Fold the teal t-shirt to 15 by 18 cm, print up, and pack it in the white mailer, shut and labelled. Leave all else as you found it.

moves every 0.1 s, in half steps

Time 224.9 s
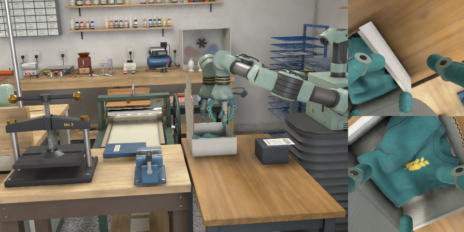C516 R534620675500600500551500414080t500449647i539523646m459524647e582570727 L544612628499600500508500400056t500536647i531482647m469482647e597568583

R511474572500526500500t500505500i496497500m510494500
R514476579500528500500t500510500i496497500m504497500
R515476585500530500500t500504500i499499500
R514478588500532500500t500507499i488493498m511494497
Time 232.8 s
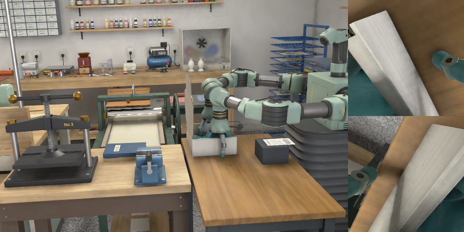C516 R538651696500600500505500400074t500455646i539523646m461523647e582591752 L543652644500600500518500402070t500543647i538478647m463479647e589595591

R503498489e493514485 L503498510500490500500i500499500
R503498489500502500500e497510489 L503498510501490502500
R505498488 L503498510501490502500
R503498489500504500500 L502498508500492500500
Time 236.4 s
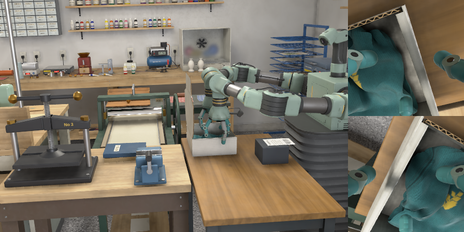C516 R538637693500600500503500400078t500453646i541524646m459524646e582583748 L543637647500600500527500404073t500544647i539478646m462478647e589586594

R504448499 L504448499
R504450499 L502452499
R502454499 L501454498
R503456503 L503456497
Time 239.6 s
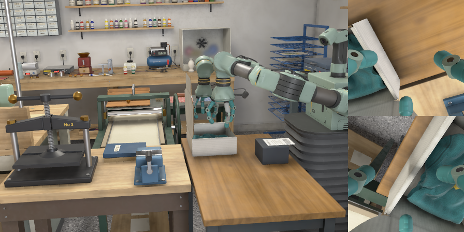C516 R530626699500600500507500400079t500452646i541524646m459524646e583574746 L544612624500600500522500402073t500544647i539477646m462478647e598568580

R498532486
R500528494
R502528501
R504528505
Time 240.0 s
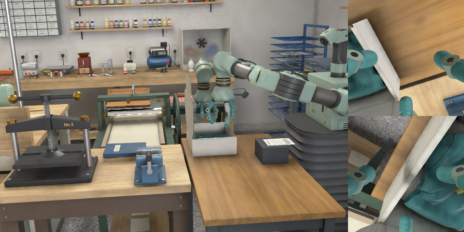C516 R529631698500600500508500400079t500452646i541524646m459524646e582578745 L544612624500600500522500402073t500544647i539477646m462478647e598568580

R504526505
R504526505
R503526503
R501526504
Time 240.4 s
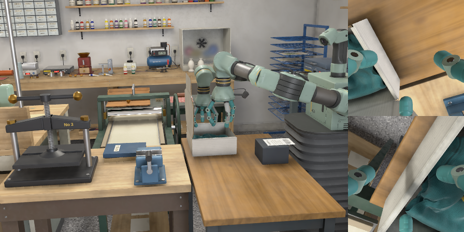C516 R530636699500600500508500400079t500452646i541524646m459524646e582581746 L544612624500600500522500402073t500544647i539477646m462478647e598568580

R502524506
R502524506
R504524505
R504524505
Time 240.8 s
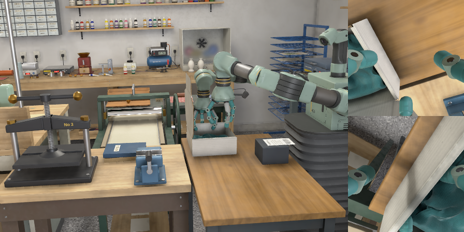C516 R529641700500600500508500400079t500452646i541524646m459524646e582584747 L544612624500600500522500402073t500544647i539477646m462478647e598568580

R504520505
R503514503
hold
hold
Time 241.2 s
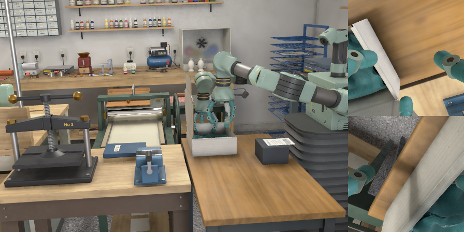C516 R529644700500600500508500400079t500452646i541524646m459524646e582586748 L544612624500600500522500402073t500544647i539477646m462478647e598568580

hold
Rt500499500i501501500m499501500
R502500501
R502502501
R502506501
R502510499m499500500
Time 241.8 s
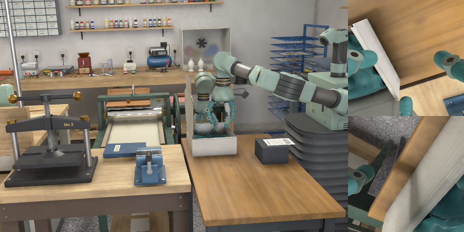C516 R529645700500600500508500400081t500451646i542524646m458524646e582586748 L544612624500600500522500402073t500544647i539477646m462478647e598568580

R502512499
R502512499
R502512501
R502512501
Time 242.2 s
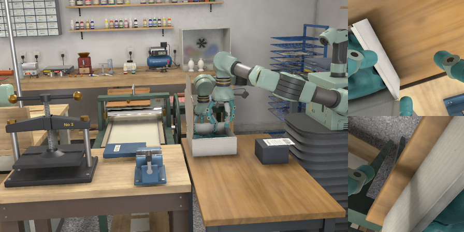C516 R529647700500600500508500400081t500451646i542524646m458524646e581588748 L544612624500600500522500402073t500544647i539477646m462478647e598568580

R502512501
R502512501
R502512501
R502512501
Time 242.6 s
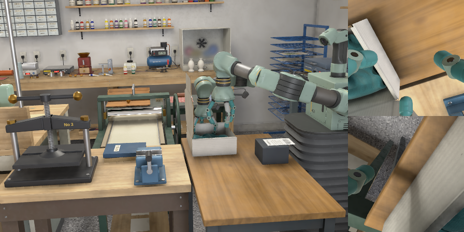C516 R529650700500600500508500400081t500451646i542524646m458524646e581590749 L544612624500600500522500402073t500544647i539477646m462478647e598568580

R502510501
R502506501
R502502501
hold
hold
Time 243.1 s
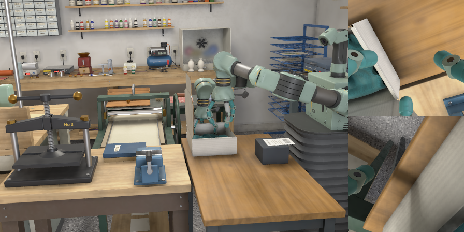C516 R529651701500600500508500400082t500451646i542525646m458525646e581591749 L544612624500600500522500402073t500544647i539477646m462478647e598568580

R502498499
Rt500499500i501500500m499500500
hold
R502498499
R501500498
R501500496498500501500
R503498495
R503498495
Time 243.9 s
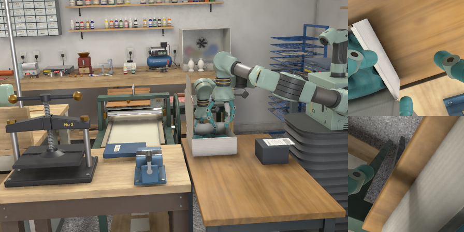C516 R529652700500600500508500400083t500450646i543525646m457525646e581591748 L544612624500600500522500402073t500544647i539477646m462478647e598568580

R505498494500502500500
R504498493500504500500
R505496490500508500500
R505496490500508500500
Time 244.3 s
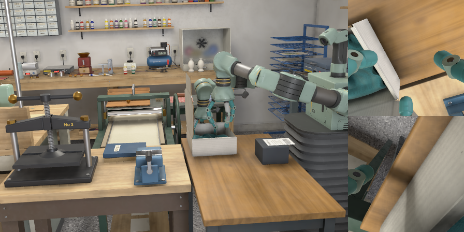C516 R529652699500600499506499400083t500450646i543525646m457525646e581591748 L544612624500600500522500402073t500544647i539477646m462478647e598568580

R505498490500508500500
R505498490500508500500
R506498492500510500500
R506496492500510500500
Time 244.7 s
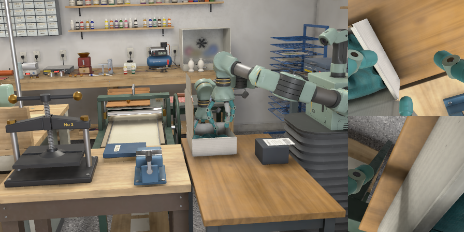C516 R530652697500600500500500400083t500450646i543524646m457525646e581592747 L544612624500600500522500402073t500544647i539477646m462478647e598568580

R506498492500510500500
R506498492500508500500
R506498492500508500500
R505496494500506500500
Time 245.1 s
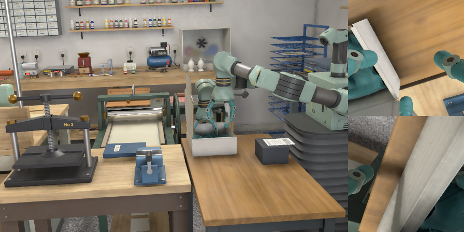C516 R530652696500600500495500400083t500450646i543524646m457525646e580592746 L544612624500600500522500402073t500544647i539477646m462478647e598568580

R505496494500506500500
hold
hold
hold
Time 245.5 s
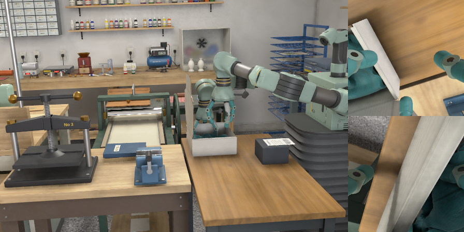C516 R530652695500600500492500400083t500450646i543524646m457525646e580592746 L544612624500600500522500402073t500544647i539477646m462478647e598568580

R502496501t500498500i502501500m499501500
R503494503
R502490506m499501500
R502486508
R502484508
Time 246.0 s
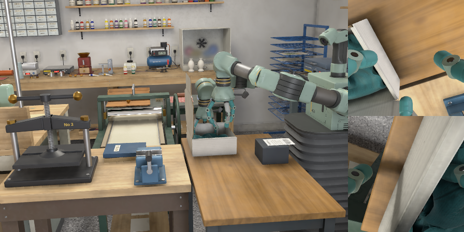C516 R530650696500600500492500400086t500449646i544525646m456525646e581591746 L544612624500600500522500402073t500544647i539477646m462478647e598568580

R502482508
R502478508
R504472505
R503464503
